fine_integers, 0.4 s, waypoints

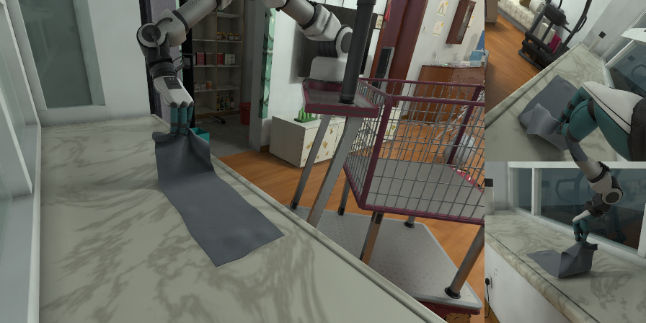R 685 487 805, 0 0 -100, -73 69 0, 0, tips 16 31 123, 21 45 124, 5 44 124, -13 46 122. Camera 423 1100 1020, 15 -90 -41, -98 -18 4
68482,48732,80506,-12450,28835,12,0,1592,3119,12335,2076,4533,12393,460,4380,12374,-1290,4649,12193

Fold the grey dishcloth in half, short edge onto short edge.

63381,53552,85777,-12471,28848,31,0,2080,7236,10217,1786,2170,11025,530,3364,11733,-1290,4646,12195
